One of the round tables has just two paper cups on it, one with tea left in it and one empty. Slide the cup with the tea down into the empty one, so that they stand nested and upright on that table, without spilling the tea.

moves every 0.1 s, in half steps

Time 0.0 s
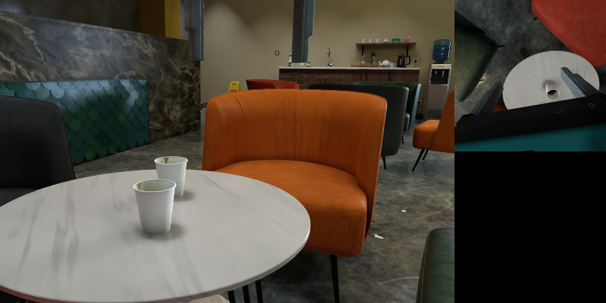C513 R505503352500600500407500464110

R500498498
R496498504
R488500514502500500500
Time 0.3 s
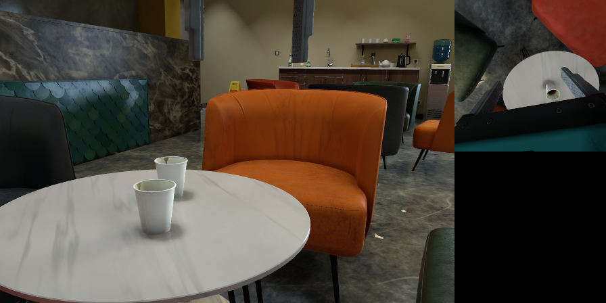C513 R505503352500600500407500464110

R473508533504500502500
R455516557506500502500
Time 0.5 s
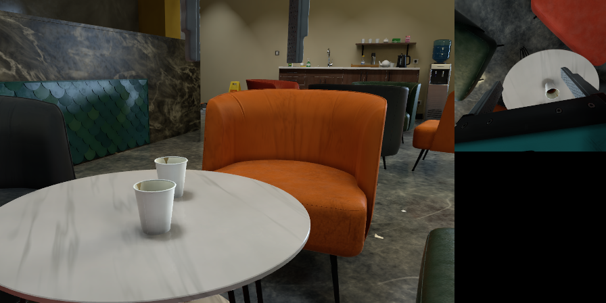C513 R504503354500600501407500464110

R440528577506500502500
R430536590508500502500
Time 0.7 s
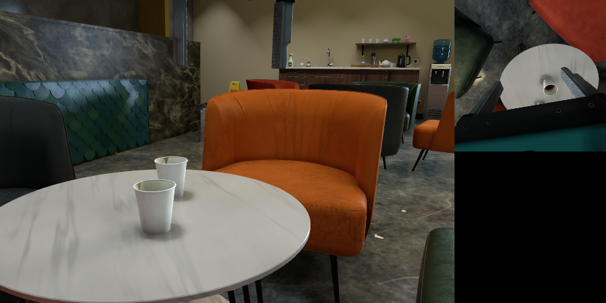C513 R499505360500600502407500464110

R428546594508500504500
R426552594510500504500
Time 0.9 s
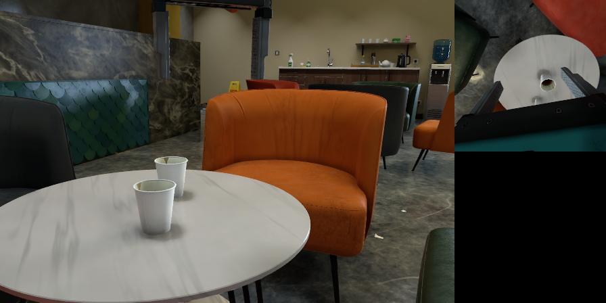C513 R493509368499600504407501464110

R428560590510500504500
R430568588510500504500
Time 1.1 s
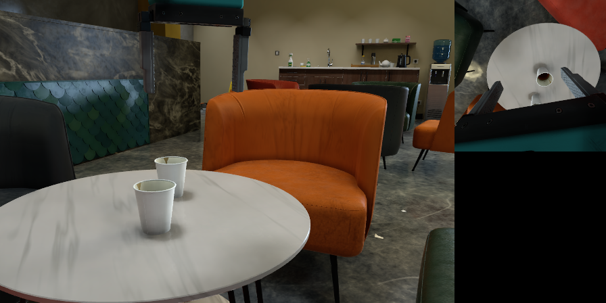C513 R487513375498600506407501464110

R434576584510500504500
R436582580510500504500
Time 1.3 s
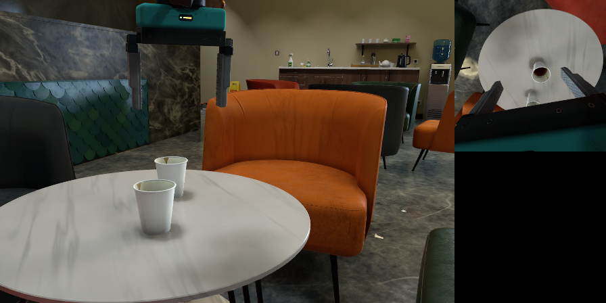C513 R482519382497600509407500464110

R442588575510500504500
R448590567510500504500
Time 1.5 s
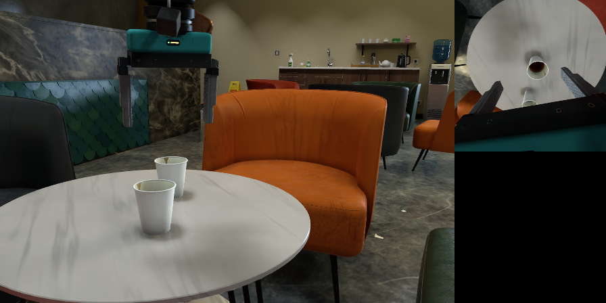C513 R476527389496599511407501464110

R457586555508500504500
R467576543508500504500
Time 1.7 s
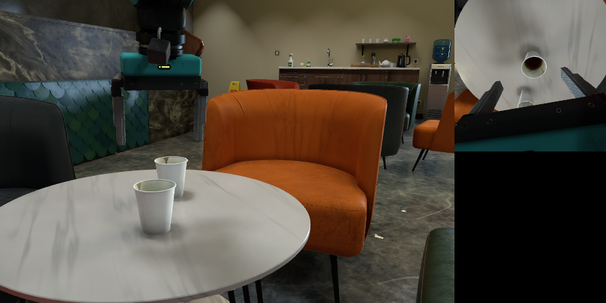C513 R472534394495599513407500464110

R477560529
R488542518
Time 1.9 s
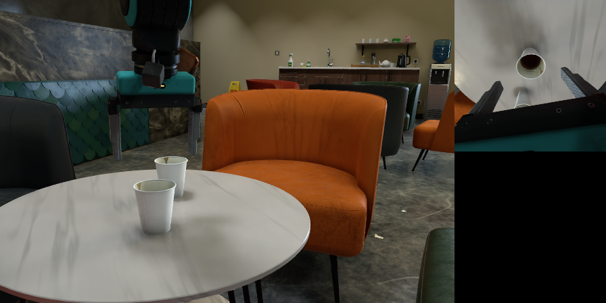C513 R470540397495599515407500464110

R494522510504500502500
R498510504
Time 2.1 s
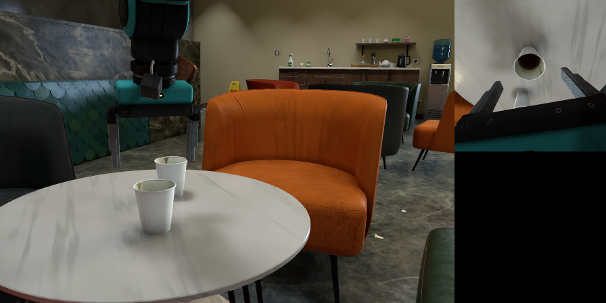C513 R469543398494599516407500464110

hold
hold
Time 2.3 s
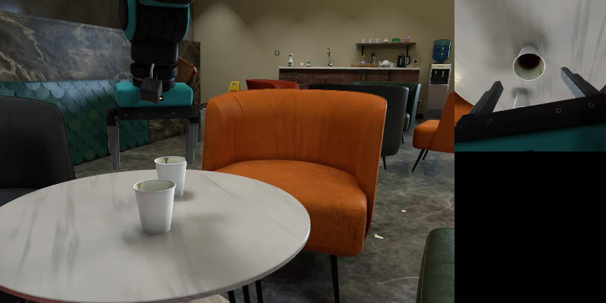C513 R469543398494598516407500464110

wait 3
R502496498
R502494498
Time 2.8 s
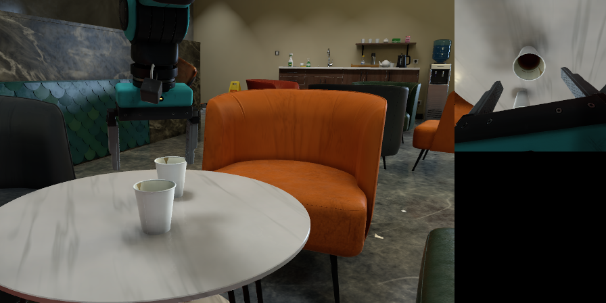C513 R469543398494598517407500464110

hold
hold
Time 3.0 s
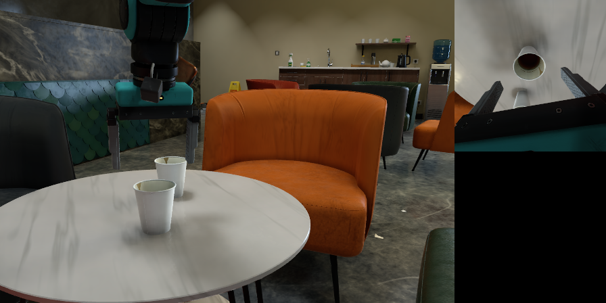C513 R469543398494598517407500464110

hold
R502500498
R502508498
R502518500500500500490
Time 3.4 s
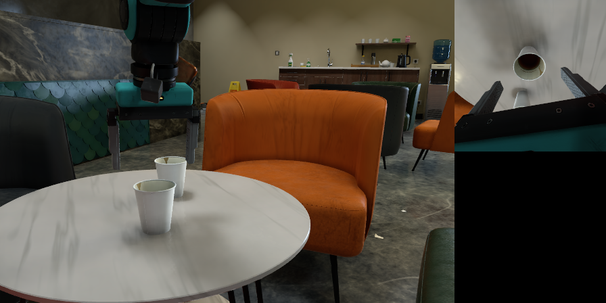C513 R469544398494598517407500464110

R500536500
R500548500500500500483
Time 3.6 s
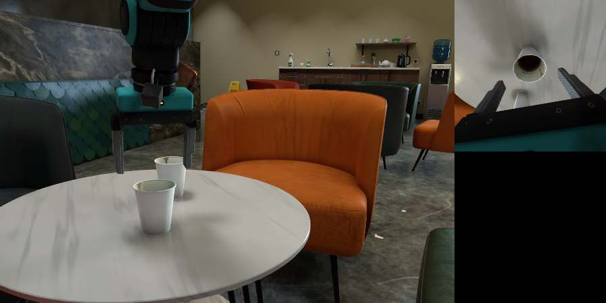C513 R469546398494598517407500464100

R500550498
R500542500500500500487
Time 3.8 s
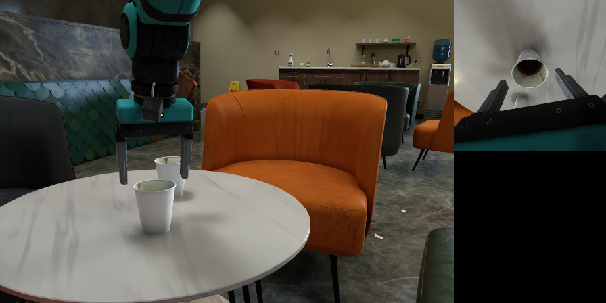C513 R469551398494598516407500464089

R502530500
R502520498
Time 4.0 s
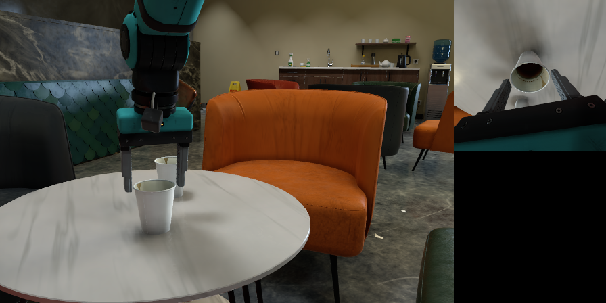C513 R469554399494598516407500464076

R502510498
hold
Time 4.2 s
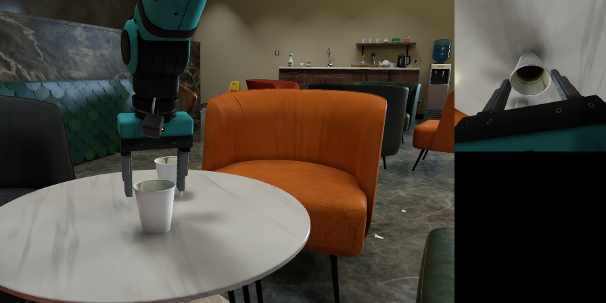C513 R469555398494598516407500464076

hold
hold
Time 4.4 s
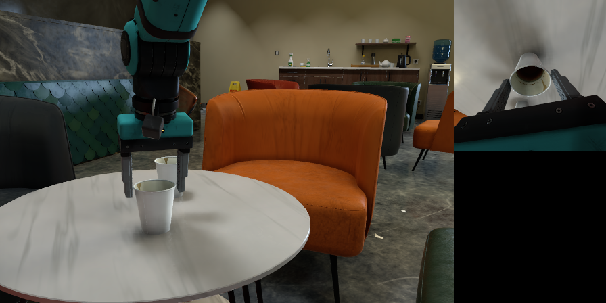C513 R469555398494598516407500464076

R500496500500500500497
R500496500500500500509
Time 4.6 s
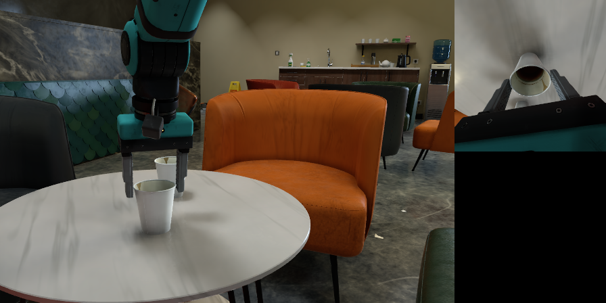C513 R469555398494598516407500464074

R500496500500500500497
hold
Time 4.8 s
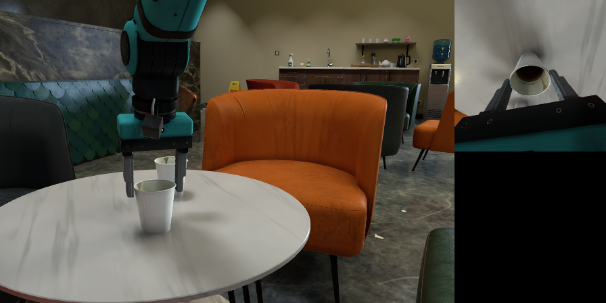C513 R469555399494598516407500464071

R502498498500500500497
hold
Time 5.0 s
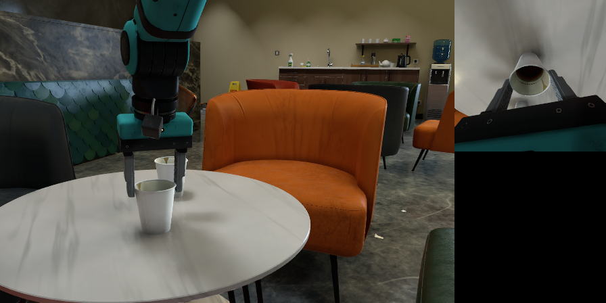C513 R469555398494599516407500464068

R502498498500500500497
hold
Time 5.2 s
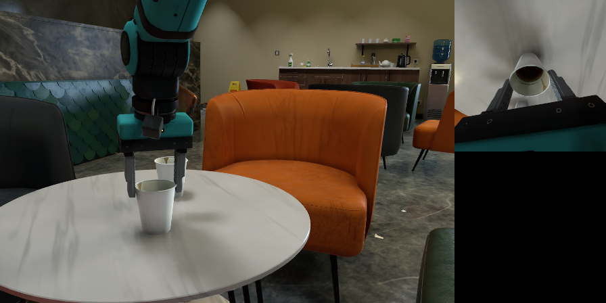C513 R469555398494599516407500464066

hold
hold
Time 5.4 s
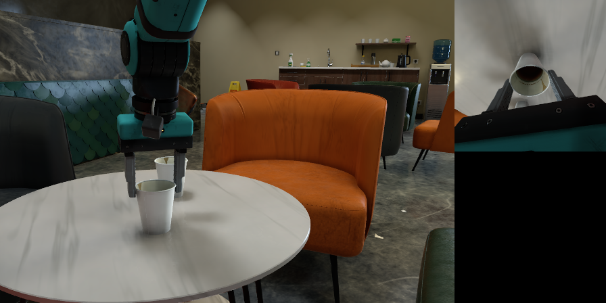C513 R469555398494599516407500464065

R500496500500500500497
R500496500500500500496
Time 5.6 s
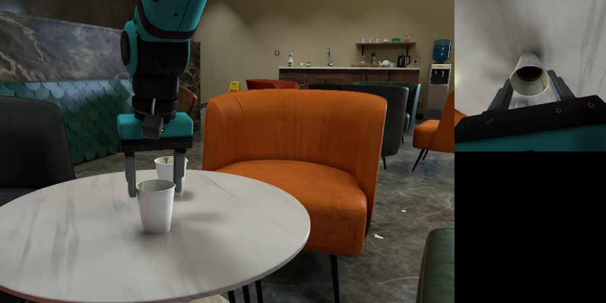C513 R469555398494599516407500464064

hold
hold
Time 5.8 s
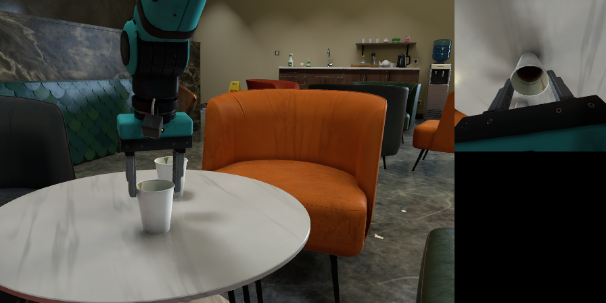C513 R469555399494599516407500464063

hold
hold
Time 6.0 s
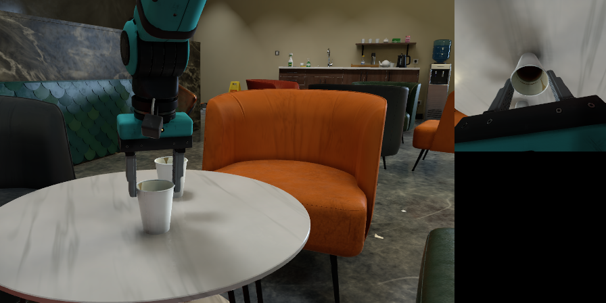C513 R469555399494599516407500464062

hold
R502498498500500500497
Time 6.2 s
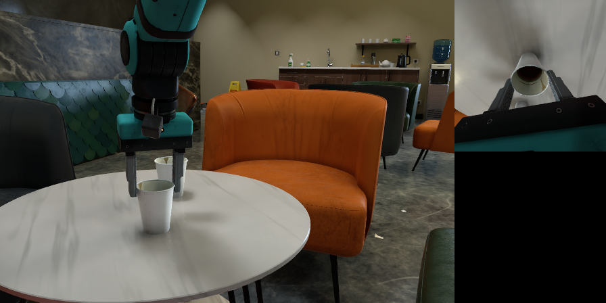C513 R469555399494599516407500464062

R502498498500500500496
R502498498500500500509
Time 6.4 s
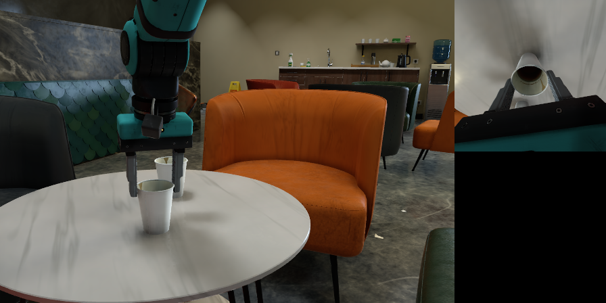C513 R469555398494599516407500464060

R502498498500500500497
R502498498500500500496
